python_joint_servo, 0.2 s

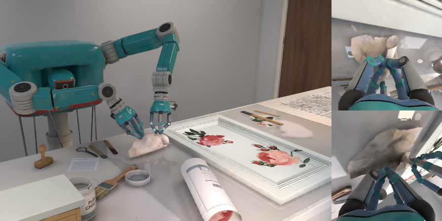R joints 77 6 -64 68 59 -61 25, 517 158 65, 32 47 -82, 53 63 56, 0, tips 0 -4 125, 4 0 127, 0 7 125, -8 0 127. L joints 102 63 -118 102 -79 36 109, 518 253 59, 27 -22 -94, 55 83 -4, 0, tips 0 2 118, 3 0 118, 0 -8 122, -6 0 121. Torso joints 481. Camera 1605 -476 566, -78 54 -30, 57 82 1
right.servo_j([1.341, 0.097, -1.113, 1.183, 1.030, -1.067, 0.430])
right.gripper.move(0.000)
right.move_thumb(0.000, -0.004, 0.125)
right.move_index(0.004, 0.000, 0.127)
right.move_middle(0.000, 0.007, 0.125)
right.move_ring(-0.008, 0.000, 0.127)
left.servo_j([1.780, 1.102, -2.057, 1.784, -1.384, 0.623, 1.898])
left.gripper.move(0.000)
left.move_thumb(0.000, 0.002, 0.118)
left.move_index(0.003, 0.000, 0.118)
left.move_middle(0.000, -0.008, 0.122)
left.move_ring(-0.006, 0.000, 0.121)
torso.move(0.481)

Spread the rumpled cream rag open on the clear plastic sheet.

right.servo_j([1.329, 0.094, -1.122, 1.206, 1.024, -1.084, 0.454])
right.move_thumb(0.000, 0.034, 0.089)
right.move_index(-0.046, 0.000, 0.069)
right.move_middle(0.000, -0.037, 0.072)
right.move_ring(0.040, 0.000, 0.068)
left.servo_j([1.788, 1.111, -2.087, 1.829, -1.458, 0.585, 1.968])
left.move_thumb(0.000, -0.020, 0.098)
left.move_index(-0.029, 0.000, 0.084)
left.move_middle(0.000, 0.030, 0.080)
left.move_ring(0.029, 0.000, 0.082)
